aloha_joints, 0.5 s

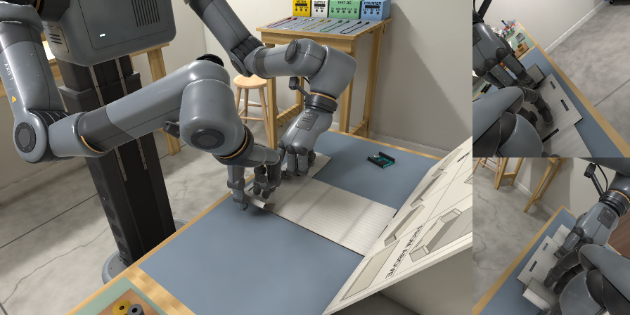R joints 28 18 -18 93 58 -94 -55, 550 -90 32, 0 -4 -100, -1 100 -4, 33, tips 17 22 124, 26 71 125, 6 72 125, -13 40 67. L joints 28 17 -24 90 58 -86 -54, 550 52 3, 0 1 -100, 0 100 1, 26, tips 18 -17 107, 27 -76 109, 6 -44 75, -13 -40 67. Torso joints 690. Base. Camera 884 -459 418, -60 61 -52, 74 66 -8
[0.497, 0.294, -0.411, 1.564, 1.015, -1.501, -0.941, 0.28, 0.018, -0.017, 0.107, 0.027, -0.076, 0.109, 0.006, -0.044, 0.075, -0.013, -0.040, 0.067, 0.492, 0.311, -0.315, 1.627, 1.008, -1.641, -0.958, 0.34, 0.017, 0.022, 0.124, 0.026, 0.071, 0.125, 0.006, 0.072, 0.125, -0.013, 0.040, 0.067, 0.690, 0.000, 0.000, 0.000]

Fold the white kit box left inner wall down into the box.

[0.496, 0.293, -0.419, 1.552, 1.006, -1.496, -0.944, 0.30, 0.017, -0.016, 0.107, 0.027, -0.080, 0.111, 0.006, -0.043, 0.075, -0.013, -0.040, 0.067, 0.494, 0.301, -0.329, 1.609, 0.999, -1.624, -0.960, 0.10, 0.018, 0.039, 0.120, 0.024, 0.062, 0.123, 0.006, 0.063, 0.123, -0.013, 0.040, 0.064, 0.689, 0.000, 0.000, -0.001]
